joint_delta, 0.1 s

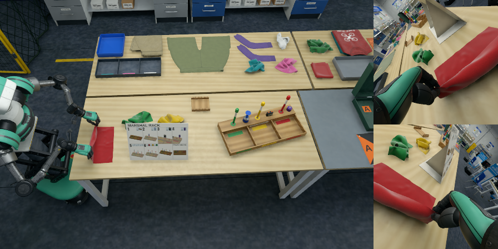R joints 35 50 -37 126 30 -86 51, 474 -182 105, 0 0 -100, 100 -3 0, 0, tips 14 45 123, 21 52 126, 3 46 125, -12 47 122, -28 49 110. L joints 53 41 -65 118 26 -83 65, 478 82 65, 0 0 -100, -100 3 0, 0, tips 14 -44 122, 19 -56 126, 3 -52 124, -12 -49 122, -28 -50 109. Torso joints 259. Base. Camera 1069 -1027 1725, 5 53 -84, 100 -9 0

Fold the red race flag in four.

R520478492449500520473500t506532481i497476488m502491494r500500500l500500500 L509482503466504507489500t506470483i500522490m501507496r500500500l500500500
